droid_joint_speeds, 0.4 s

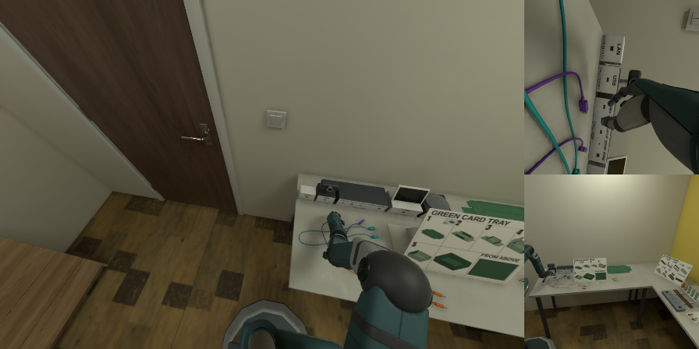R joints -76 66 100 -53 -59, 238 624 68, 65 47 -60, -49 86 15, 7, tips 15 39 125, 21 81 125, 5 41 64. Torso joints 735. Base. Head 100 54. Camera -73 245 877, -10 58 -81, 98 17 0

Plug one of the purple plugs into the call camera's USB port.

[-0.02, 0.26, -0.20, -0.07, -0.01, 0.93, 0.000, 0.000, 0.000, 0.000, 0.000, 0.000, 0.000, 0.000, 0.000, 0.000, 0.000, 0.000, 0.000, 0.00, 0.00]
